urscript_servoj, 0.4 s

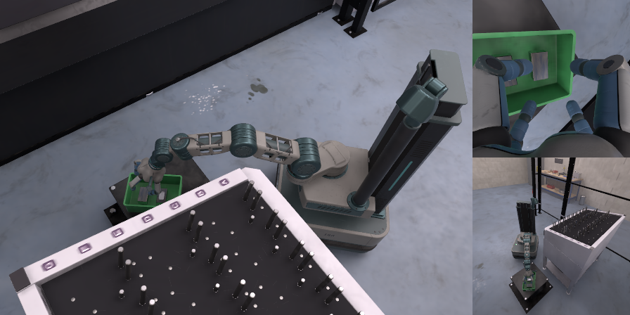R joints -37 26 58 52 1 47 50, 810 221 397, 40 7 -91, 71 -65 26, 81, tips 0 -50 157, 50 0 157, 0 50 157, -49 0 157. Torso joints 77. Camera 381 966 1866, 4 -54 -84, -99 -16 5
servoj([-0.6453, 0.4456, 1.0085, 0.9009, 0.0165, 0.8157, 0.8789])
rq_move(127)
set_thumb([0.000, -0.050, 0.157])
set_index([0.050, 0.000, 0.157])
set_middle([0.000, 0.050, 0.157])
set_ring([-0.049, 0.000, 0.157])
set_torso([0.077])

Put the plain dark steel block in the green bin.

servoj([-0.8788, 0.7848, 0.5857, 1.4660, -0.1109, 0.4892, 0.8715])
set_middle([0.000, 0.051, 0.157])
set_ring([-0.050, 0.000, 0.157])
